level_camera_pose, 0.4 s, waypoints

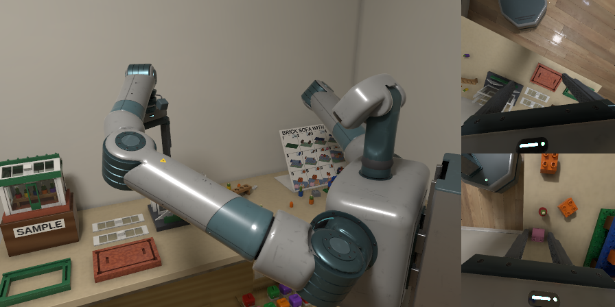R 584 742 1310, 0 100 0, -32 0 95, 51. L -247 397 983, 0 100 0, -56 0 -83, 128. Base. Camera 1561, -1 35 94, 100 2 0
R646685578500600500468500595051 L438599496500600500444500417128 B500500500

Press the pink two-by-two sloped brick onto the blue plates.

R646685578500600500468500595021
